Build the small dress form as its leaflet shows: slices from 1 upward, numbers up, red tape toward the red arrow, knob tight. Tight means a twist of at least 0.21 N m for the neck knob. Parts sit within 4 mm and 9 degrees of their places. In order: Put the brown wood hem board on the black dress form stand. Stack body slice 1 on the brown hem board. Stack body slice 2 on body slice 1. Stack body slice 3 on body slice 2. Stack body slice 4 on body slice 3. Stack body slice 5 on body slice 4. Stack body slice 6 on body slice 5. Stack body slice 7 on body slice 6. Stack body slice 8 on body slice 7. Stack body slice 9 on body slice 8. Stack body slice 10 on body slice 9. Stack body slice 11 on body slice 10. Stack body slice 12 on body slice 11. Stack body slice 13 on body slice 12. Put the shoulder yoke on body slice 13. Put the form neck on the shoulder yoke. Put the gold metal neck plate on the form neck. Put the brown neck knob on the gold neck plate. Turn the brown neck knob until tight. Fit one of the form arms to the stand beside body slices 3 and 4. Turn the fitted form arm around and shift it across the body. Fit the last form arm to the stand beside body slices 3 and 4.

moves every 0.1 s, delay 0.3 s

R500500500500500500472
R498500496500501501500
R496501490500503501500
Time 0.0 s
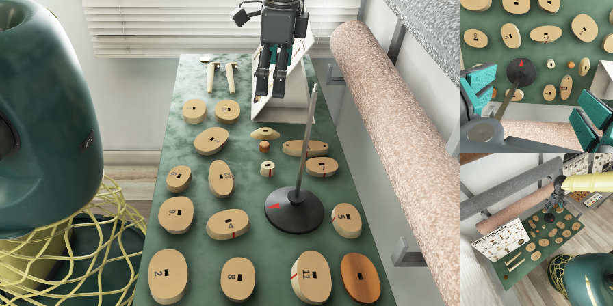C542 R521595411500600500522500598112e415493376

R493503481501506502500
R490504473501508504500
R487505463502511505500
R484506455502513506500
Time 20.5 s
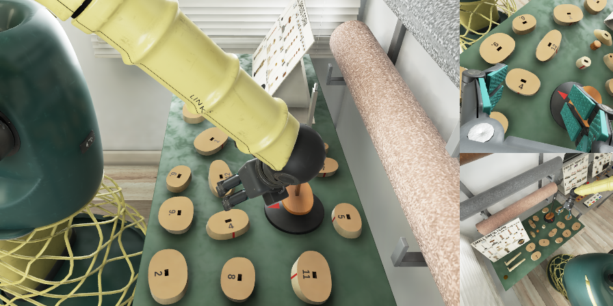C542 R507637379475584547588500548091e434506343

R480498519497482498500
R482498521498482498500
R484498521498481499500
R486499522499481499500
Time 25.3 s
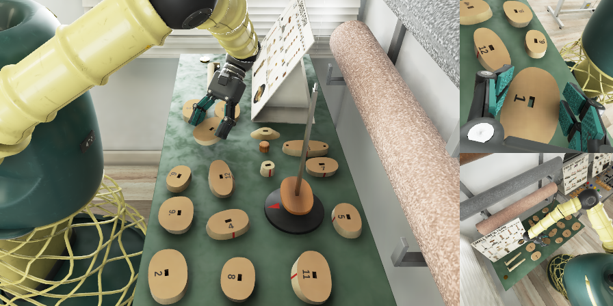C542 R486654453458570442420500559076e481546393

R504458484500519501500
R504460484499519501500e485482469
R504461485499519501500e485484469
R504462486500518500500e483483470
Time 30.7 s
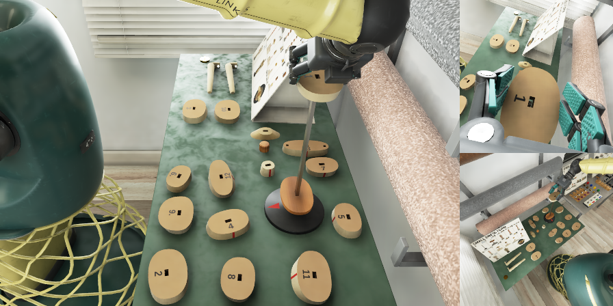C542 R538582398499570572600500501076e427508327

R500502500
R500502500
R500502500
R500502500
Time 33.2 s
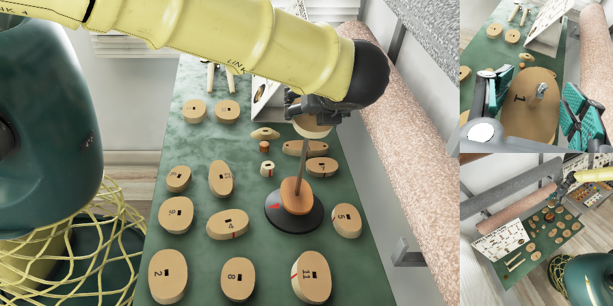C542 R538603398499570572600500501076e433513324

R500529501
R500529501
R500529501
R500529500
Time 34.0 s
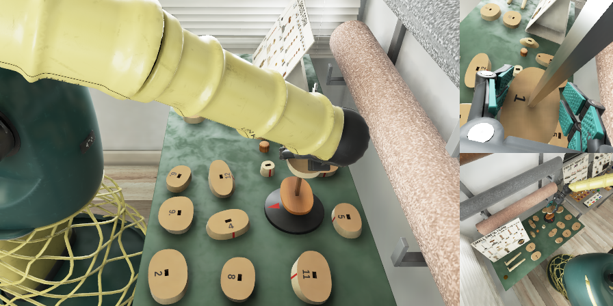C542 R539628398499570572600500501076e444523319

R500529500
R500525500
R500520500
R500515500
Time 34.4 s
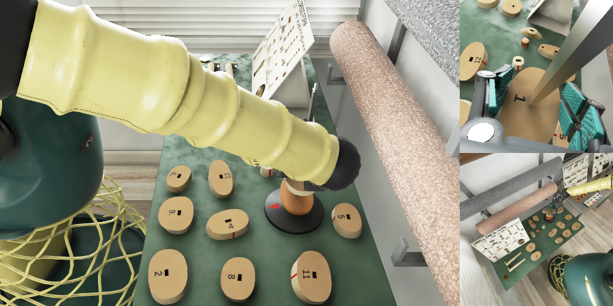C542 R538641398499570572600500501076e449529317

R500512501
R500508501
R500505500
R500502500
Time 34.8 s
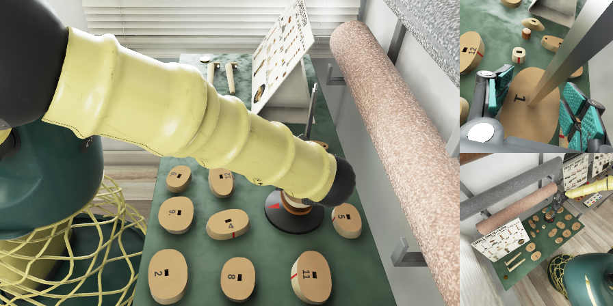C542 R539649398499570572600500501076e454534316

R500501500
hold
hold
hold
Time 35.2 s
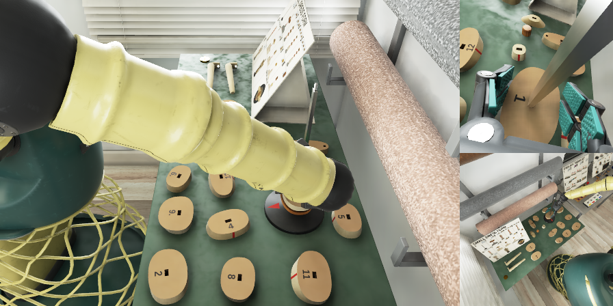C542 R539652398499570572600500501076e455535316

R500500501500500500515
hold
hold
hold
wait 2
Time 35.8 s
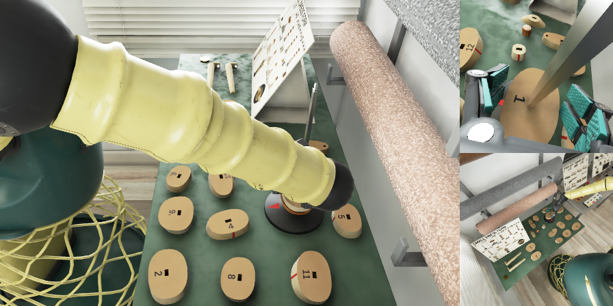C542 R539652398499570572600500501091e455535316

R499497493
R500495485
R500492475
R499490467e485499482
R495488459
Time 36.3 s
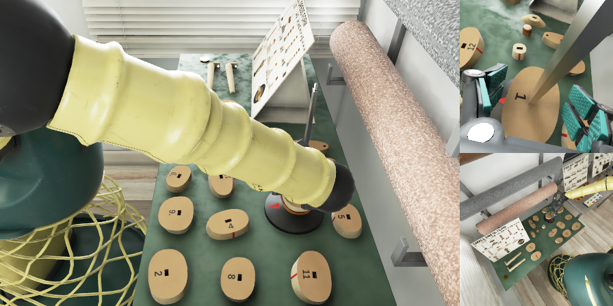C542 R538651396499570572600500501091e455535316

R488487454500499500500
R474489459
R461493466500498500500
R453496473500497500500
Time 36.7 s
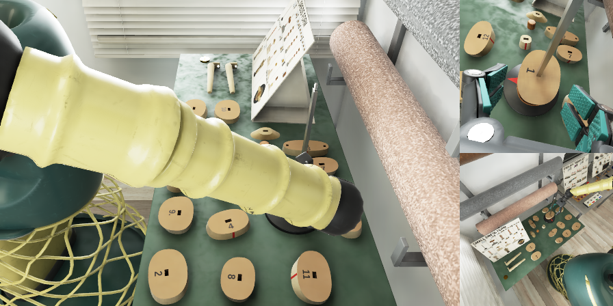C542 R537647380500570572600500501091e448534309

R450497477500497501500
R448498480499496501500
R447499483499496501500e459493482
R447502484500496501500e460495482
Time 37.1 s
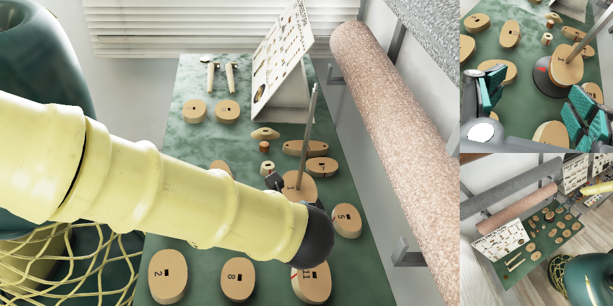C542 R520644366498569572600499503091e432531298

R447505484500496501500e462496484
R447510487499496501500e465498486
R448515491499496501500e469501488
R450522493500495501500e477504488
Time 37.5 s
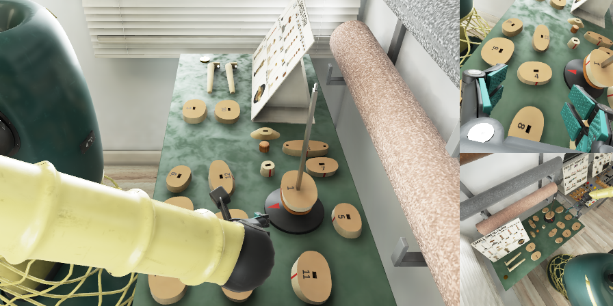C542 R498644358495569572600499508091e414528290

R455528495500495501500e486507488
R468531497
R482531498499498500500
R492526499
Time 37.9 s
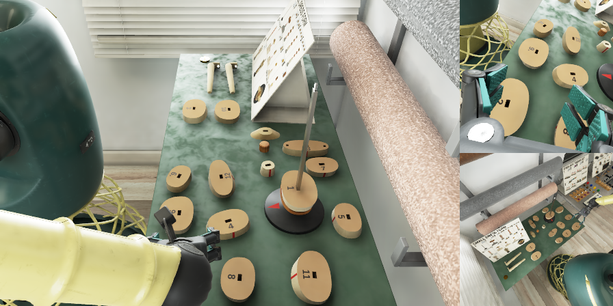C542 R476652354491569572599499513091e400529283

R498519501
R500512501
R500507501
hold
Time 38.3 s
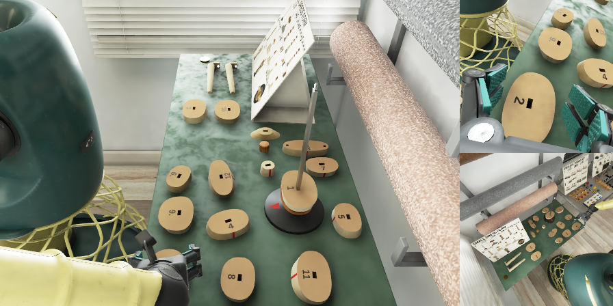C542 R469664354489569571599499516091e402534279

R500500500
hold
hold
R500500501500500500472
hold
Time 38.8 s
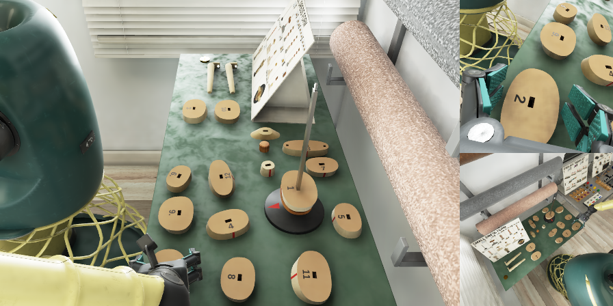C542 R469666354489570571599499516091e404535278

hold
hold
R500500500
hold
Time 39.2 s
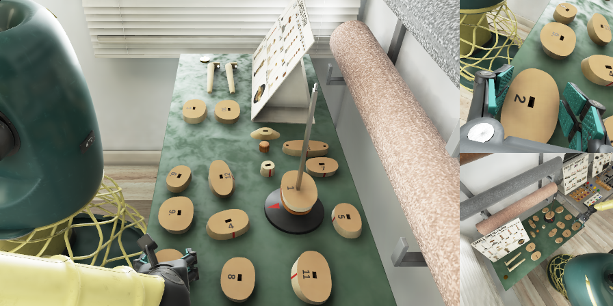C542 R469666354489570571599499516077e404535278

hold
R500493500
R500484501
R501473502e484486507
R503465503e480483509
R509457506500501501500e482480514
R516452511
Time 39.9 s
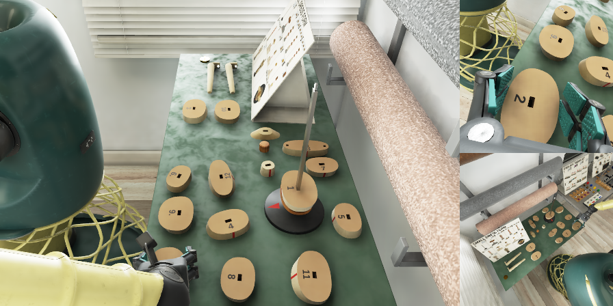C542 R469663354489570571599499516077e402533279

R521451514500501500500
R523452516501502500500
R524453516501502500500
R525454516501502500500e498486516
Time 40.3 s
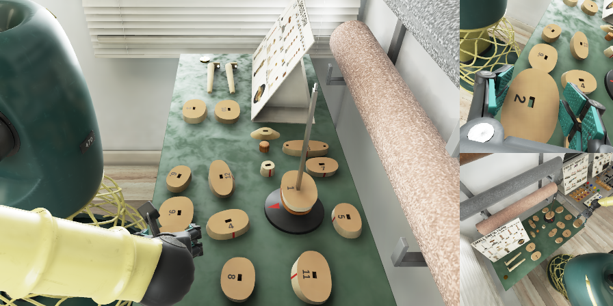C542 R473646356490570571599500515077e395525286

R527453517501502500500e499487515
R527454517501502500500e502487517
R527455518501503500500e503487518
R527455518
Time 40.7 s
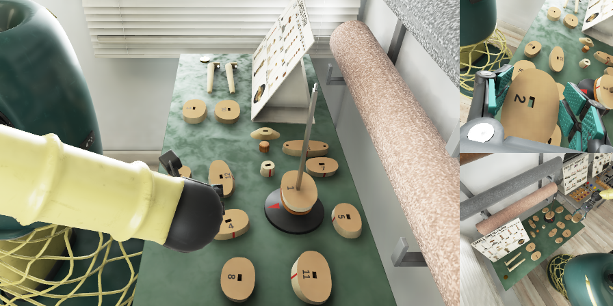C542 R483625363491570571599500512077e393516295

R527455517501502499500
R528456518501502499500
R529458519500503500500
R531459520500503500500
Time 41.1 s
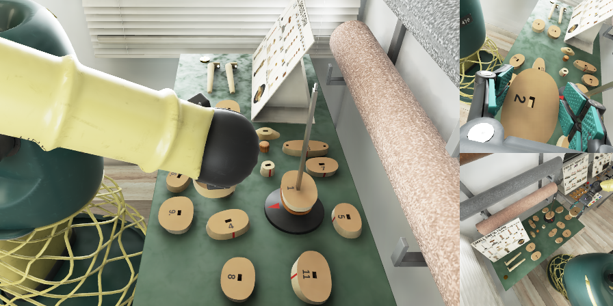C542 R495605370494570571600500509077e394510303

R533461522
R535465523501502499500
R539473526501503500500
R542481528
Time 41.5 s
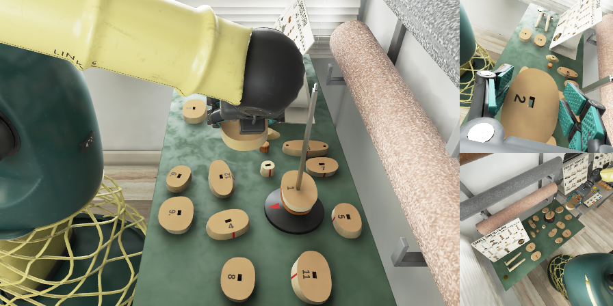C542 R507587378496570571600500505077e399505314

R545493530e540504521
R545503529501502499500e541508518
R534510521
R520512513
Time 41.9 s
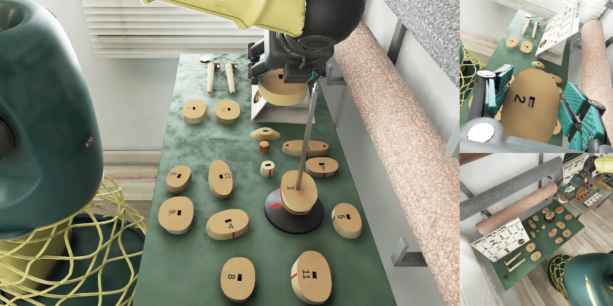C542 R523574388498570571600500503077e411502325

R508510505
R503508501
R501505500
hold
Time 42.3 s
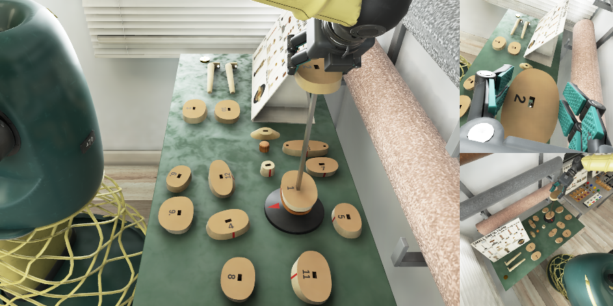C542 R538577397499570572600500502077e425505331

hold
hold
hold
R499500501
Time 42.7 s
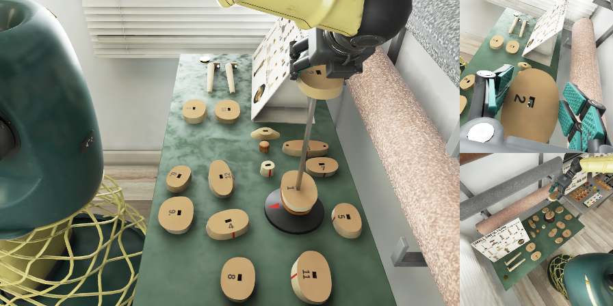C542 R538579398500570572600499501077e426506331

R499501501
R500502501
R500503501
R500504501
R500504500
R500504500
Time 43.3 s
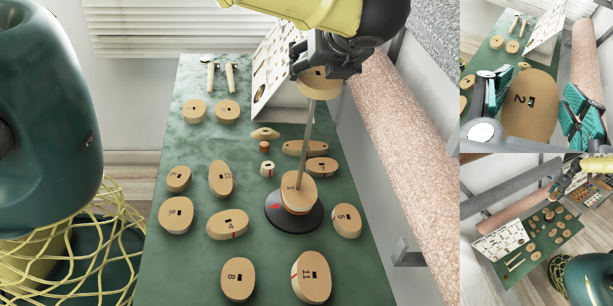C542 R538580398500570572600499501077e426506331

R500504500
R500504500
R500504500
R500503500
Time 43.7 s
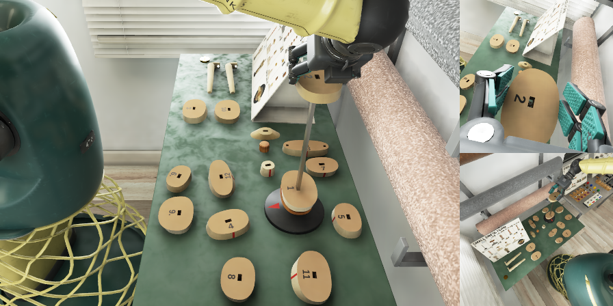C542 R538582398499570572600499501077e426506330

R500503501
R500502501
R500502501
R500503501
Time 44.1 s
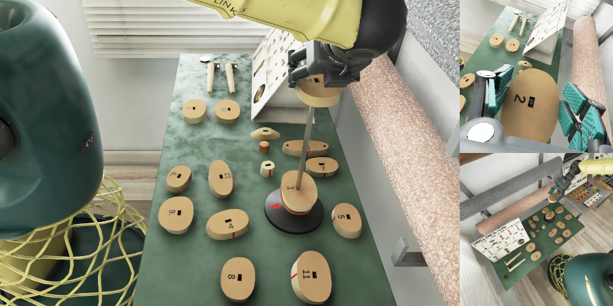C542 R538583398500570572600499501077e427507330

R500504501
R500504500
R499504500
R499505501
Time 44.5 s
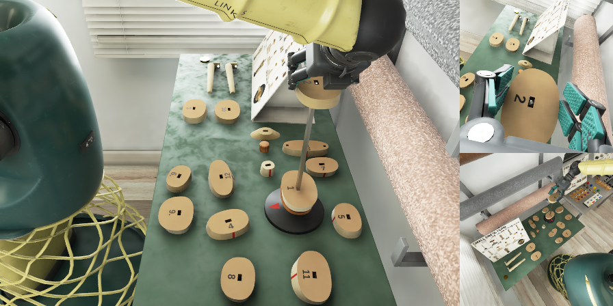C542 R538585398500570572600499501077e427507330

R500505501
R500506501
R500505501
hold
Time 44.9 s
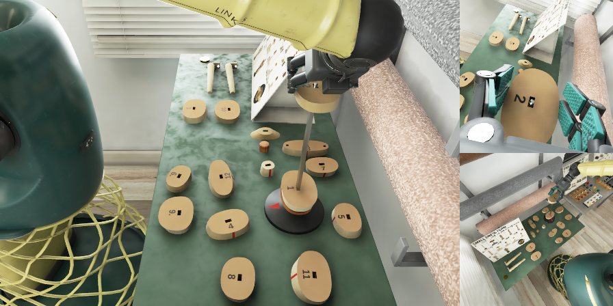C542 R538586398500570572600499501077e428507330

hold
hold
R500502501
R500506501
R500512500
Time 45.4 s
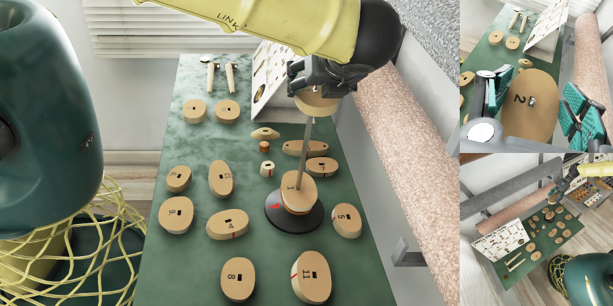C542 R538588398500570572600499501077e428508330

R500516500
R500522501
R500527501
R499531501
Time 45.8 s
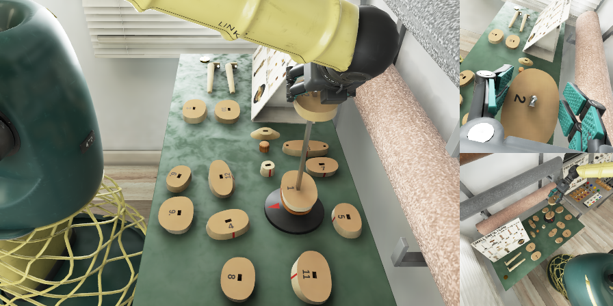C542 R538592398499570572600499501077e429508329

R500531501
R500530501
R500530501
R499530501
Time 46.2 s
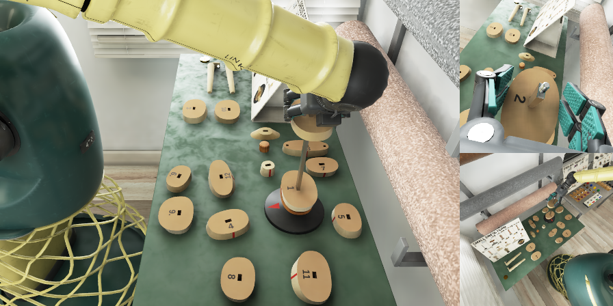C542 R538603398499570572600499501077e433511327

R499530501
R500530501
R500531501
R500531501
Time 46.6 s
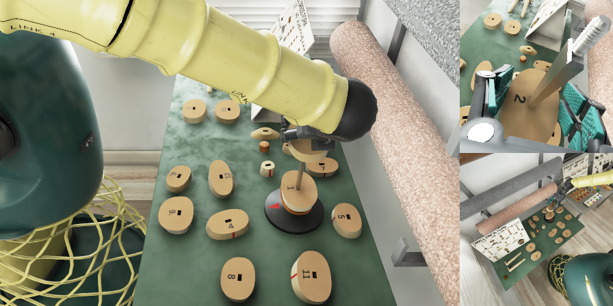C542 R538616398500570572600499501077e438516325

R500531501
R500530501e514515492
R500530501e513515492
R500526501e512514495
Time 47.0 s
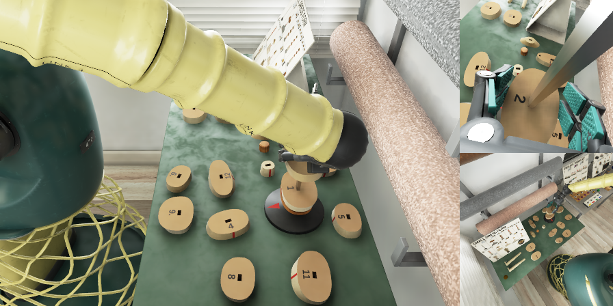C542 R538630398499570572600499501077e444521323

R500523501e510512496
R500517501
R500512500
R500507501
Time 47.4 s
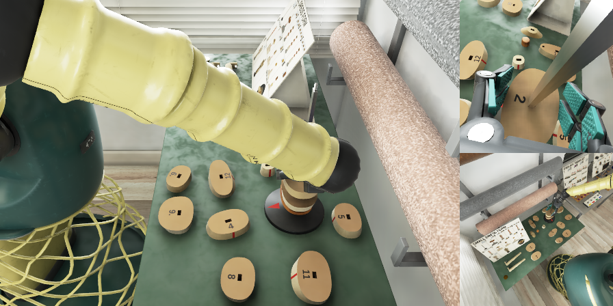C542 R538642398499570572600499501077e450527321

R499505501
R499503501
R500502501
hold
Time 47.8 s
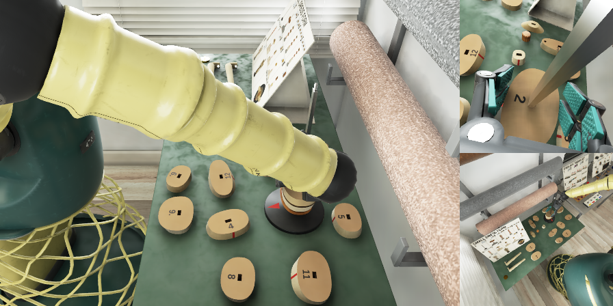C542 R538646398500570572600499501077e453530320

hold
hold
R500500500500500500514
R500500500500500500508
hold
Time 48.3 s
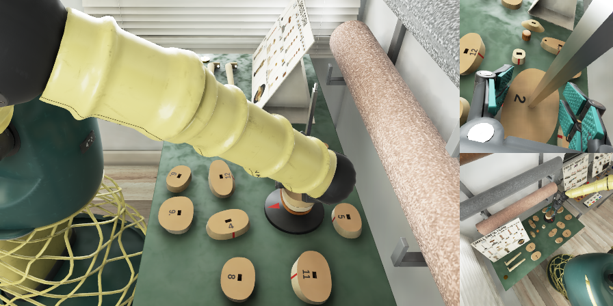C542 R538647398500570572600499501077e453531320

hold
hold
hold
hold
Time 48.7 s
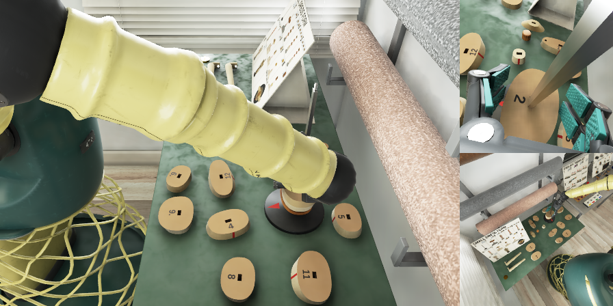C542 R538647398499570572600499501085e453531320

hold
R500498494
R500496486
R500492476
R500490467
R494487461
R485485459
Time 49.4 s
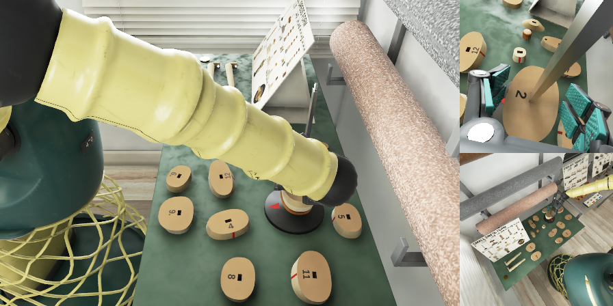C542 R538647395500570572600499501085e452530318

R468487472500501500500
R454491489
R447495503
R448496512499500501500e466484492
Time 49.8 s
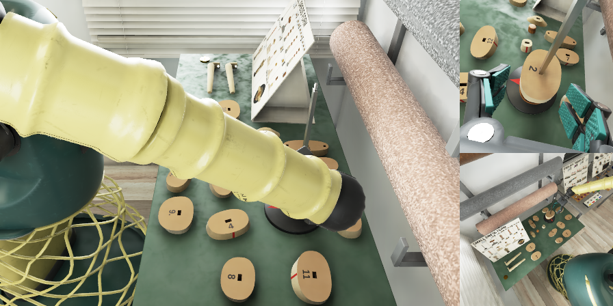C542 R535641379500570572600499501085e444528311

R452497523
R458497533500500501500
R466498541
R474498547500501501500
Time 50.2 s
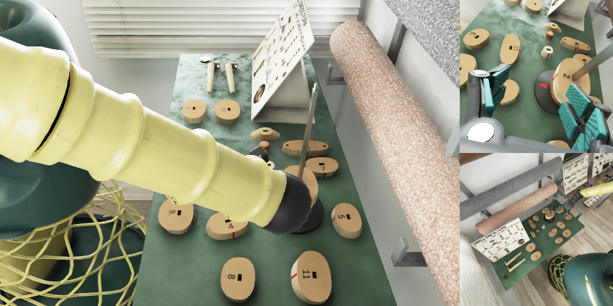C542 R515639378501570572600499499085e427521305

R482499551
R487500553
R491500554
R493500555
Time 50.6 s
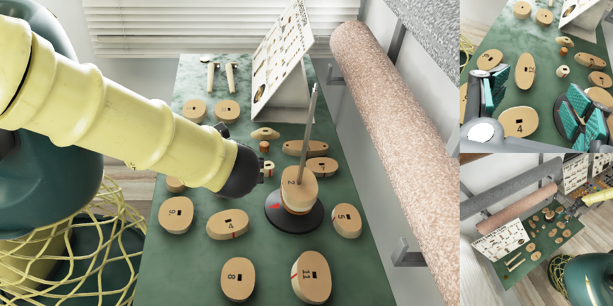C542 R500638395501570572600500498085e423516309

R494500555
R494501555
R493501555501501499500
R491501555
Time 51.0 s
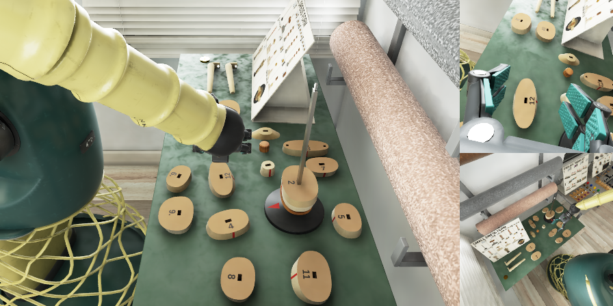C542 R495638418501570571600500498085e430514319

R489502553501501500500
R488504552
R486506552
R484506553
